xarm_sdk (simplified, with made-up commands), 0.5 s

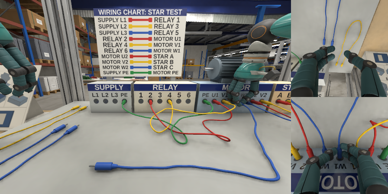R 591 -371 62, 11 -1 -99, -4 100 -1, 5, tips 0 -12 145, 12 9 146, -12 11 147. L 436 307 143, 22 -1 -98, -1 100 -1, 22, tips 0 20 145, 12 -19 147, -12 -19 146. Base. Head 0 15. Camera 198 0 185, 97 0 -25, 0 -100 0
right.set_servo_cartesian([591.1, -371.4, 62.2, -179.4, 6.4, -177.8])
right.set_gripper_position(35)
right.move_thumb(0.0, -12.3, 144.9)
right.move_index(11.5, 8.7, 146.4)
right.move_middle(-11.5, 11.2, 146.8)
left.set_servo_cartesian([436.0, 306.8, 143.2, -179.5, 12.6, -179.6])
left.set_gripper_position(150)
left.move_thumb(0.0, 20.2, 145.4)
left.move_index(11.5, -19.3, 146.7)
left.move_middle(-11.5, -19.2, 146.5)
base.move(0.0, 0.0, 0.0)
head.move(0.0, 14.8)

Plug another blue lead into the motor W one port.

right.set_servo_cartesian([602.2, -371.2, 62.3, -179.4, 6.9, -177.8])
right.set_gripper_position(0)
right.move_thumb(0.0, 13.3, 130.7)
right.move_index(11.5, -10.2, 136.8)
right.move_middle(-11.5, -9.9, 136.9)
left.set_servo_cartesian([437.1, 306.5, 142.5, -179.5, 12.5, -179.5])
left.set_gripper_position(152)
left.move_thumb(0.0, 19.6, 145.2)
left.move_index(11.5, -19.5, 146.6)
left.move_middle(-11.5, -19.3, 146.4)
base.move(0.2, 0.0, 0.0)
